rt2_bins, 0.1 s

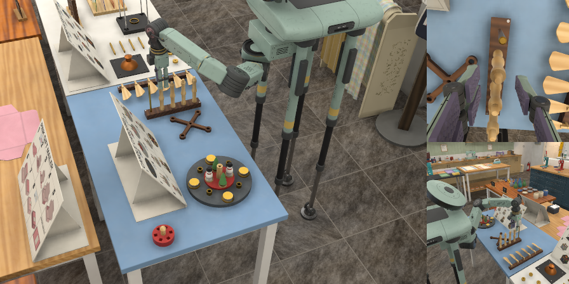R 641 -50 176, 0 0 -100, 8 -100 0, 42. Base. Camera 1093 1553 1430, -29 -66 -70, -93 38 2

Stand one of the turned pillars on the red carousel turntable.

0 128 128 124 128 128 128 166 128 128 128
